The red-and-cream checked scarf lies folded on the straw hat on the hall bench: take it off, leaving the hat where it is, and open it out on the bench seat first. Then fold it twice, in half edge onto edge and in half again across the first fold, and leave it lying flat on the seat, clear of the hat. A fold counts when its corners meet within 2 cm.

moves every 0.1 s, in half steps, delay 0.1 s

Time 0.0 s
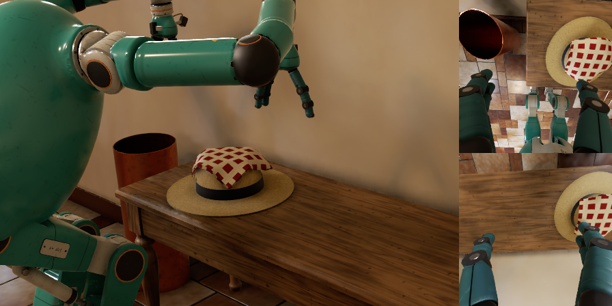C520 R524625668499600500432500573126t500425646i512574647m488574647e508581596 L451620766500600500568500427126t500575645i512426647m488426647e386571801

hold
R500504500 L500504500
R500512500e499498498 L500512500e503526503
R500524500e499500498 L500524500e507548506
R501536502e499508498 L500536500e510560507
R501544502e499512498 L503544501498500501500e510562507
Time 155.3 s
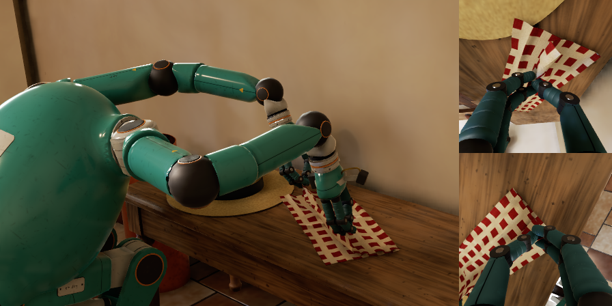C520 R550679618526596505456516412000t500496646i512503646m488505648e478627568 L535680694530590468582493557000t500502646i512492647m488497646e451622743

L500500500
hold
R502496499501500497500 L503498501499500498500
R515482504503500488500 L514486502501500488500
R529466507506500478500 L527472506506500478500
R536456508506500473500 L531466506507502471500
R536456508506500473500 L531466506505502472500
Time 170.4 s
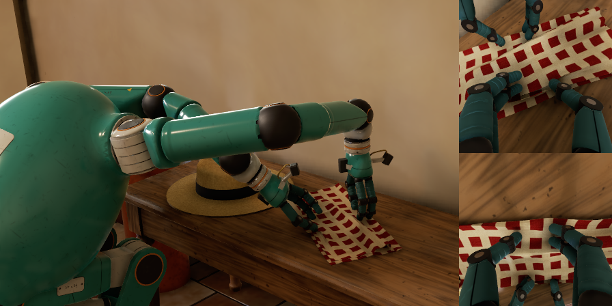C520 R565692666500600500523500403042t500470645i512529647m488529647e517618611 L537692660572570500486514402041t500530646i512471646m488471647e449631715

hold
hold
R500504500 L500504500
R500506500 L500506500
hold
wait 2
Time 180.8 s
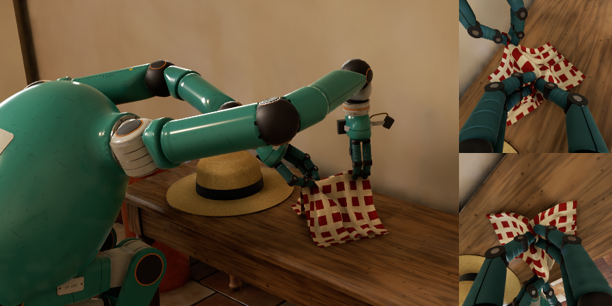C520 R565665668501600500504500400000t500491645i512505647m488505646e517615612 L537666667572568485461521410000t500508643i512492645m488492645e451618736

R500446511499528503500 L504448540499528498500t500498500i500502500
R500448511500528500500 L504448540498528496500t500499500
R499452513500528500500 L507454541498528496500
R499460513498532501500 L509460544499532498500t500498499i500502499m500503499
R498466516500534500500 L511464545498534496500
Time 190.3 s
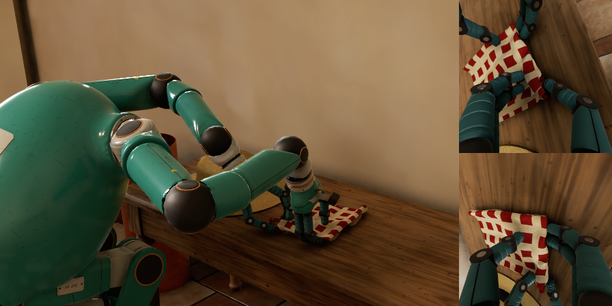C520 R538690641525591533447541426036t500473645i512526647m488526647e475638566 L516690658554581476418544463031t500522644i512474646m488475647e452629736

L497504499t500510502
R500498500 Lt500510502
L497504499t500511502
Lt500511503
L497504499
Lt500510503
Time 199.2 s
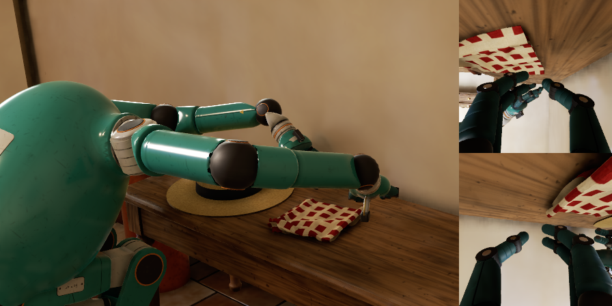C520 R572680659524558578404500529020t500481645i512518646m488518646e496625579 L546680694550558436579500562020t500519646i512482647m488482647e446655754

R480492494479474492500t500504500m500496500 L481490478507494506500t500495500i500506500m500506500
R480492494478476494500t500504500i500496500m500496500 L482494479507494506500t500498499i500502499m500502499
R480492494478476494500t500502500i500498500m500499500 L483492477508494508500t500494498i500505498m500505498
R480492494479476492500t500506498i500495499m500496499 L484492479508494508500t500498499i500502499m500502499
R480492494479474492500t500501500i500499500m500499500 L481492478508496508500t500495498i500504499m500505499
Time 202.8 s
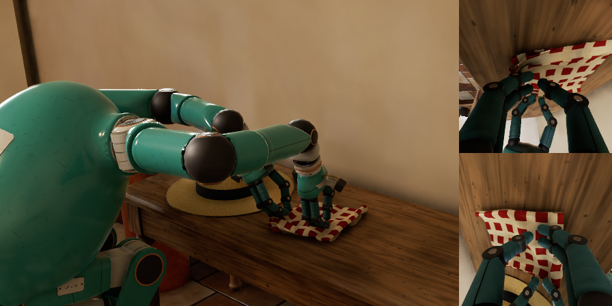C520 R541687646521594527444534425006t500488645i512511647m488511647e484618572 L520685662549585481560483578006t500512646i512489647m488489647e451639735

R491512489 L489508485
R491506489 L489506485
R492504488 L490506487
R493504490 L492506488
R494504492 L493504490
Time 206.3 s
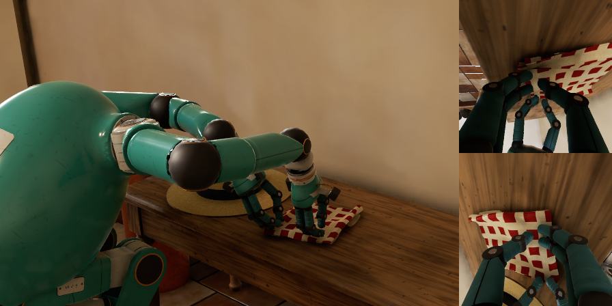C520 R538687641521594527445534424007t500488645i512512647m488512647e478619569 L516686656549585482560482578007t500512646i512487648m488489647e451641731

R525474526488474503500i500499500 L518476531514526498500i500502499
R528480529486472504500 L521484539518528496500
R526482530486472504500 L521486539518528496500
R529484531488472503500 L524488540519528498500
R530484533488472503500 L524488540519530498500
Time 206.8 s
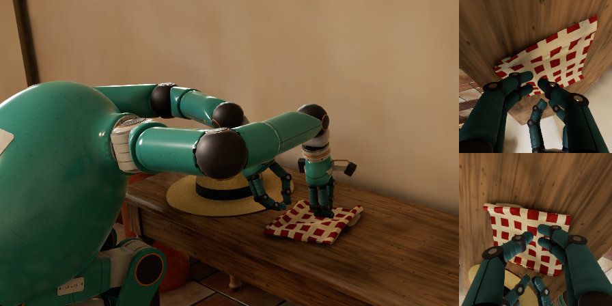C520 R544681648512597521463524410006t500488645i512511647m488511647e490618576 L521681665547587483576470558006t500512646i512489647m488489647e452635735

R530486533488472503500 L524490540516530497500
R528492534486472504500 L525496541516528497500
R532496534486472502500 L528502542518530496500
R534500537486470502500 L531506545520532496500
R535502539486470504500 L531510545521532497500
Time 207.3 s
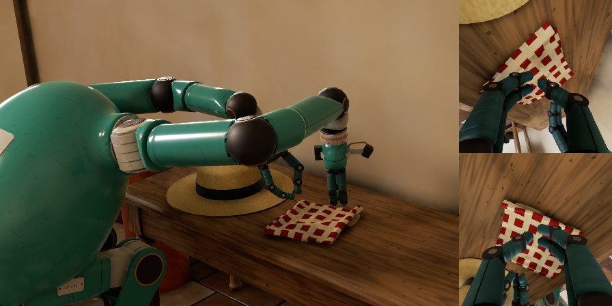C520 R552678657504599511488511401006t500488645i512511647m488511647e504617589 L528679676545588484587461529006t500512646i512489647m488489647e452632739

R535504539486470504500 L531510545521530497500
R534504537486470502500 L530510543518530496500
R526502530489476500500 L524508535514524496500
R513502514494488501500 L512506517508512499500
L503502503
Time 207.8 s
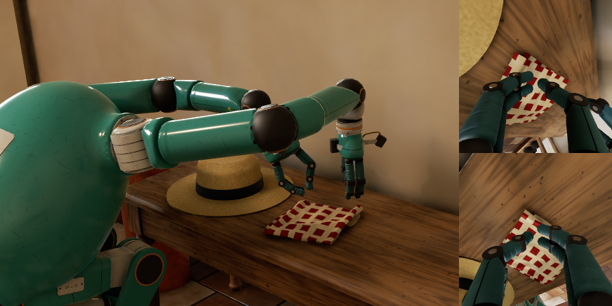C520 R560679666500600500513500401006t500488645i512511647m488511647e515617606 L535682687544589487590456500006t500512646i512489647m488489647e451632740

hold
hold
R499500498508488503500t500492500i500508500m500508500
R499502494514474507500t500487500i500513500m500513500
R500504491515470509500
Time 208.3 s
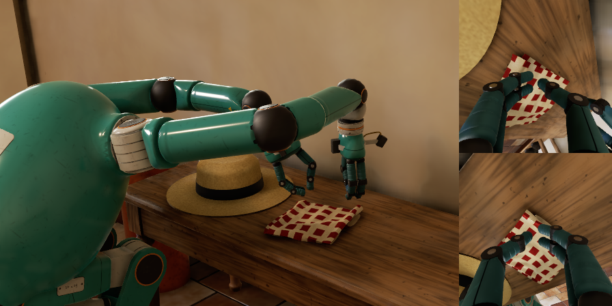C520 R560679665498600503520504402013t500484646i512514647m488514647e515617606 L535682687543589488590456500006t500512646i512489647m488489647e451632740

R501504493515470509500
R499502494515468509500
R501502493515468509500
R501504493515470509500
R499504494515470509500
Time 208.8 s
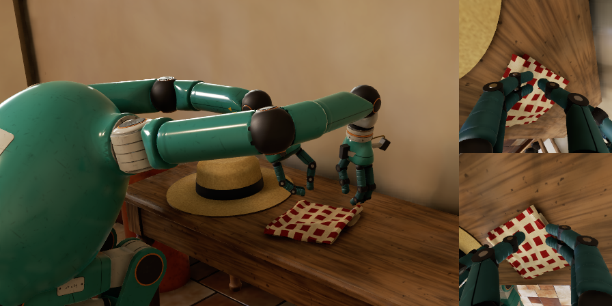C520 R560680664487598515546519413032t500475646i512524647m488524647e514617604 L535682687544589488590456500006t500512646i512489647m488489647e451632740

R499504494514470507500
R501504493514468507500
R501502493515468509500
R501504493513470510500
R500504496515470509500
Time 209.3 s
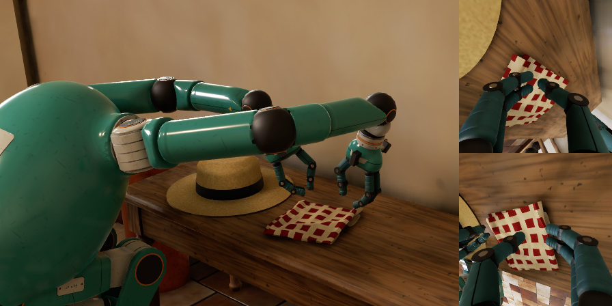C520 R560681662473593523568536436032t500475646i512524647m488524647e515618606 L535682687543589488590456500006t500512646i512489647m488489647e451632740

R500504496514470507500
R500502496509482505500
hold
hold
hold
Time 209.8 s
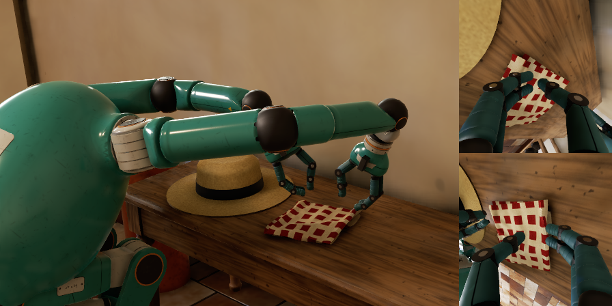C520 R560681661466590525574543448032t500475646i512524647m488524647e516619608 L535682687543589488590456500006t500512646i512489647m488489647e451632740

R497524503497500499500
R495546504
R492542506498498501500
R490522507
R492508506
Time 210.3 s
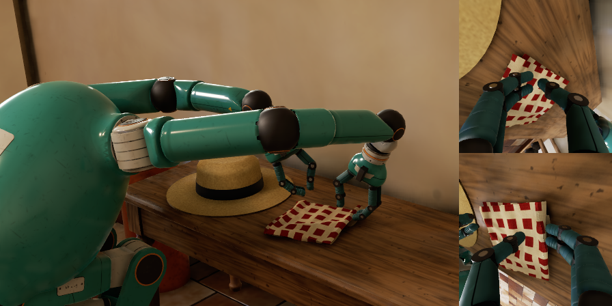C520 R558689662465591524575542448032t500475646i512524647m488524647e517619609 L535682687543589488590456500006t500512646i512489647m488489647e451632740

hold
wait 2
R501500502
R501502502
R500504500
R500506500
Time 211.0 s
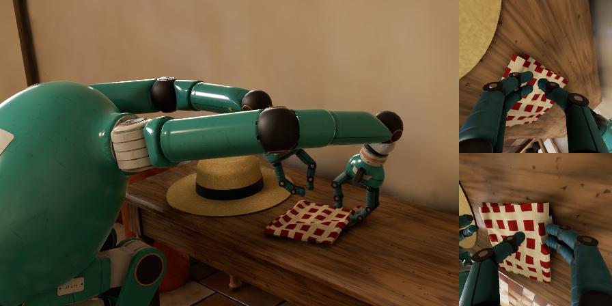C520 R558689663465591524575542448032t500475646i512524647m488524647e517619609 L535682687543589488590456500006t500512646i512489647m488489647e451632740

hold
R500504500500502500500
R500504500
R498506501
hold
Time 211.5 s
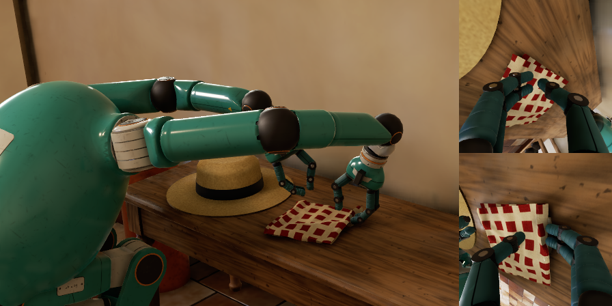C520 R558691663466591524574542448032t500475646i512524647m488524647e517620609 L535682687543589488590456500006t500512646i512489647m488489647e451632740

R500500500
Ri500501500m500501500
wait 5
R502500504
R505500507
R506500508
R506502508
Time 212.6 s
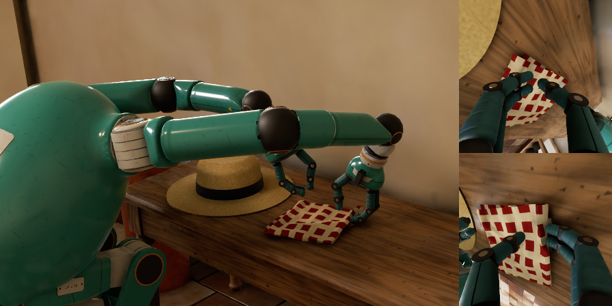C520 R558691664466591524574542447032t500475646i512524647m488524647e518620611 L535682687543589488590456500006t500512646i512489647m488489647e451632740

R506502508
R505500507
R502500505
hold
hold
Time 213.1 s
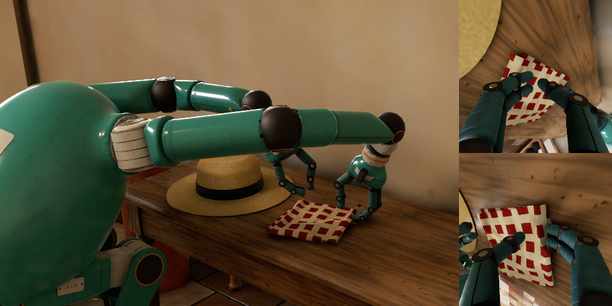C520 R559691666466591524574542448032t500475646i512524647m488524647e519620613 L535682687543589488590456500006t500512646i512489647m488489647e451632740

hold
R504482494t500493500i500508500m500508500
R508464488500502500500t500496500i500506500m500506500
R505466487496514500500t500489500i500512500m500512500
R499478487491528500500t500483500i500516500m500516500
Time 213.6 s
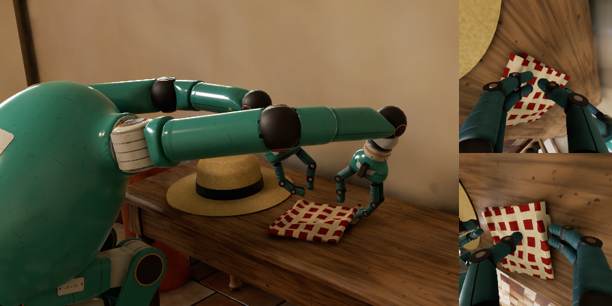C520 R560686664466591524573542446042t500471646i512529647m488529647e518619612 L535682687543589488590456500006t500512646i512489647m488489647e451632740

R497488488490536498500t500476500i500523500m500522500
R495492489490536498500t500477500i500524500m500523500
R495496489488536499500t500484499
R495496489488536499500m500509499
R495496489489536500500i500503499
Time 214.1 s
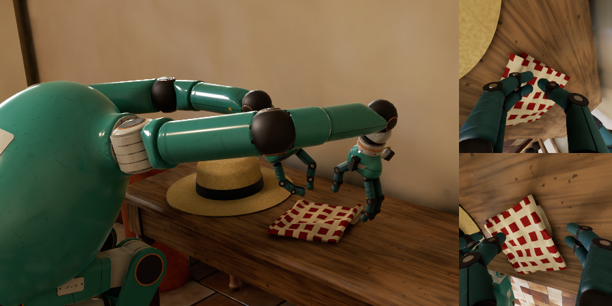C520 R560684661476594524552534422098t500442646i512558647m488557647e514618604 L535682687543589488590456500006t500512646i512489647m488489647e451632740

R493496490489536500500
R493496490488536499500
R495496489490536498500
R496496491490536498500
R495498489488536499500
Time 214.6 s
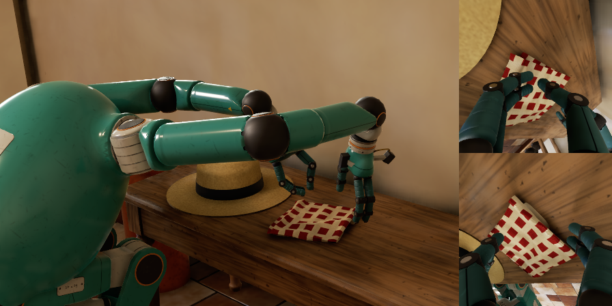C520 R558683658485596521523525406102t500440645i512559646m488559646e511619598 L535682687543589488590456500006t500512646i512489647m488489647e451632740

R493500490488534499500
R495502489488534499500
R495504489489536500500
R493506490489536500500e493490494
R494506492488536499500e493490494
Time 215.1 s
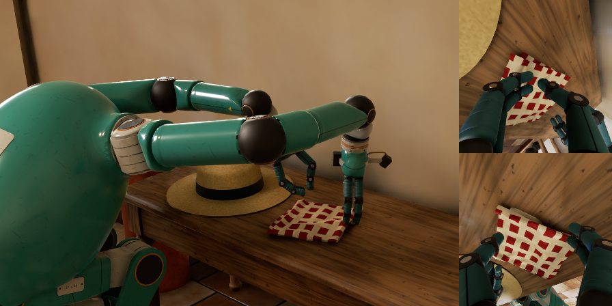C520 R557683655492599515490514401102t500440645i512559646m488559646e509619595 L535682687543589488590456500006t500512646i512489647m488489647e451632740

R494506492488536499500
R496506491490536498500
R495506489488536499500
R493506490488536499500
R494506492488534499500
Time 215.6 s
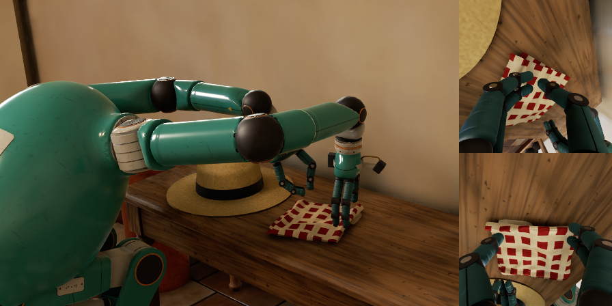C520 R556684652497600506458504409102t500440645i512559646m488559646e508618594 L535682687543589488590456500006t500512646i512489647m488489647e451632740

R495506489488534499500
R494506492491534500500
R498504495496522500500
hold
R500500500498500501500
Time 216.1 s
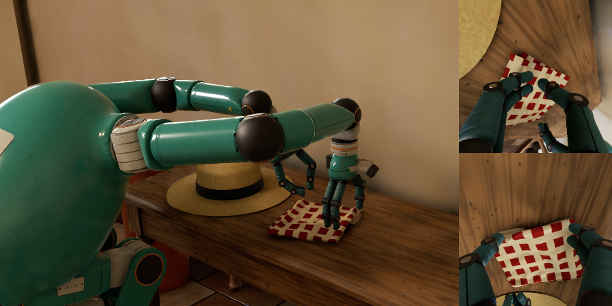C520 R555686650499600499436498423102t500440645i512559646m488559646e508618594 L535682687543589488590456500006t500512646i512489647m488489647e451632740

hold
hold
R497514499
R495528498
R494530501
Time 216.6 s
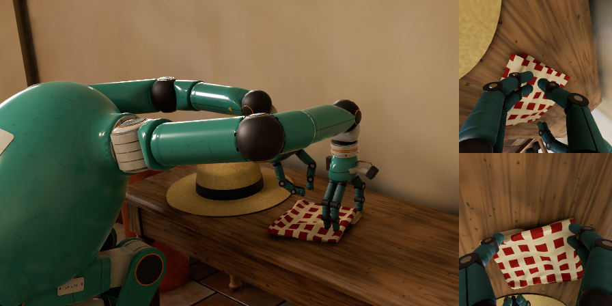C520 R554688650498600498436497423102t500440645i512559646m488559646e508618594 L535682687543589488590456500006t500512646i512489647m488489647e451632740

R493522503
R495518504
R497514503
hold
hold
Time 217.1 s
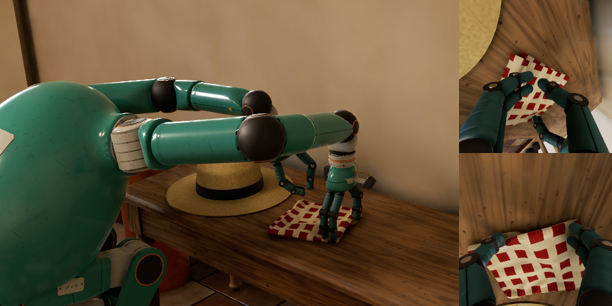C520 R553693651498600498436498423102t500440645i512559646m488559646e509618595 L535682687543589488590456500006t500512646i512489647m488489647e451632740

hold
R500502500
R500504500
Ri500499501
hold
R500502500500500500500t500499501m500500501
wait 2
R500504500498500501500
hold
Ri500499500
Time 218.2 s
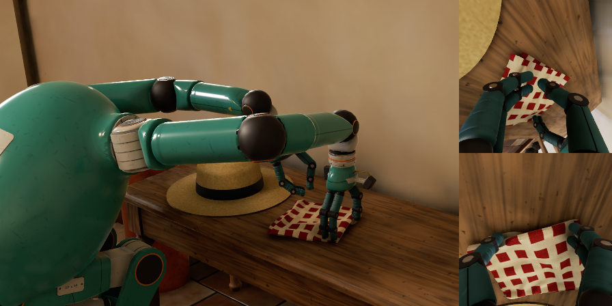C520 R553693651498600497436497423102t500440646i512559647m488559647e509618595 L535682687544589488590456500006t500512646i512489647m488489647e451632740

R500506500499500503500t500503500m500499500
Rt500506500i500496500m500497500
Rt500508501i500495501m500495501
Rt500507501
Rt500505501i500498500m500498500
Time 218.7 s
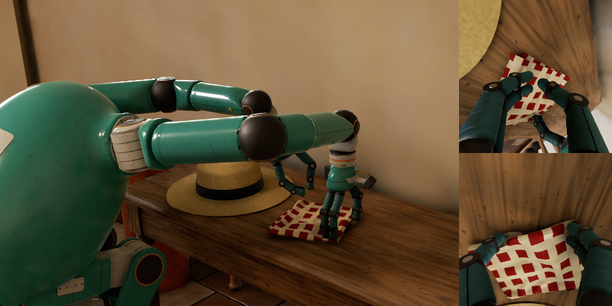C520 R553693651497600498436497423097t500443646i512556647m488556647e509618596 L535682687544589488590456500006t500512646i512489647m488489647e451632740

Rt500502500i500500499m500500499
Rt500501500i500501499m500501499
R499506498498500501500
R499504498500500500500i500499500m500499500
Ri500499500m500499500
R499504498500500500500
hold
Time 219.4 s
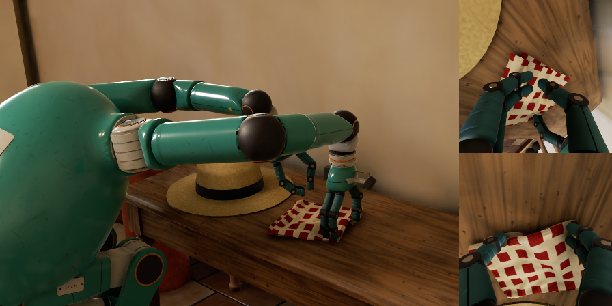C520 R553693651498600498436497423095t500444646i512555647m488556647e509618595 L535682687544589488590456500006t500512646i512489647m488489647e451632740

Rt500501500
R500504500
R501504502t500499500i500502500m500501500
R503504503t500497500i500503500m500503500
R503504503t500492500i500507500m500507500
R503504503t500495500i500504500m500503500
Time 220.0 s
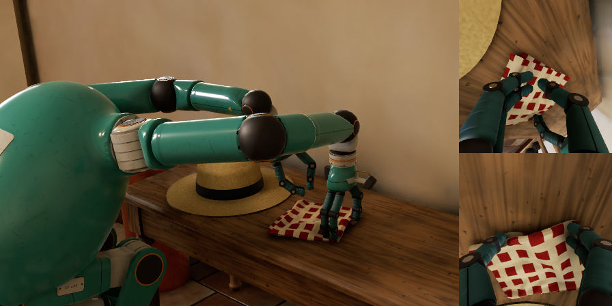C520 R553693651498600498436497423098t500443646i512557647m488558647e509618595 L535682687544589488590456500006t500512646i512489647m488489647e451632740

R504504505t500490500i500509500m500508500
R502504505t500494499i500505500m500505500
R502504505t500490498i500509499m500509499
R503504503t500494498i500505499m500505499
R503502503t500491498i500508499m500508499
